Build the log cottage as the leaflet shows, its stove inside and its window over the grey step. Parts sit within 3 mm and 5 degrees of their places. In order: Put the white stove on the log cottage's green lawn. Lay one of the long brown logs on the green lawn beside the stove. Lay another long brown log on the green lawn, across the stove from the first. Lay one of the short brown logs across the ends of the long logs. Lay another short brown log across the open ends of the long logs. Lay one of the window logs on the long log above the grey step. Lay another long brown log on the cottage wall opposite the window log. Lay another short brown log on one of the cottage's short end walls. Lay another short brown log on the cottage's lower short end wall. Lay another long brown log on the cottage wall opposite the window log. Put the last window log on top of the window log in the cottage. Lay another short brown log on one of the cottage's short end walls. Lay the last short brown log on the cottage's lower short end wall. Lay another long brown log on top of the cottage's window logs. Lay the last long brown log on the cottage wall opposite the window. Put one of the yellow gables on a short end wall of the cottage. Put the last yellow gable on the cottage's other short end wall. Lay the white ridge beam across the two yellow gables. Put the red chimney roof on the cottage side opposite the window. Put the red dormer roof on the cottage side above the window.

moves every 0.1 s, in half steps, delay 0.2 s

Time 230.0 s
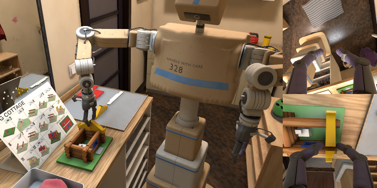C528 R438677500501600503528497596029t500477646i500522646e431581544 L588646409500600500432500426029t500523646i500478647e639566417

R463476568502548502500
R456502581502556502500
R457518587500560502500
R464524593500564502500
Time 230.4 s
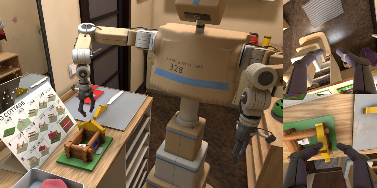C528 R432670510501600503552497585030t500476646i500523646e431579555 L589646409500600500432500426029t500523646i500478647e639566417

R480524596500564502500
R496524597500562502500
R510524596500562502500
R523522594500562502500
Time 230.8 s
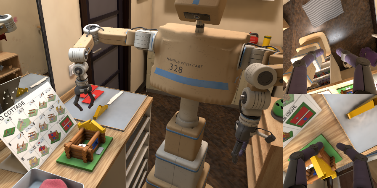C528 R425676530501600501586498552030t500476646i500523646e434584574 L588646409500600500432500426029t500523646i500478647e639566417

R533522594500562502500
R539522593500562502500
R542526591500562500500e552492567
R541532585500560500500
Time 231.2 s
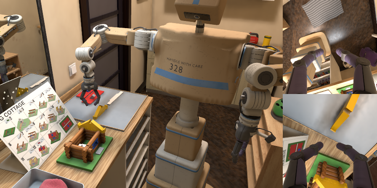C528 R430681551500600500600500507030t500476646i500523646e443588594 L588646409500600500432500426029t500523646i500478647e639567417

R534534570500548500500
R522536543500530502500
R512526523500514502500
R506510509
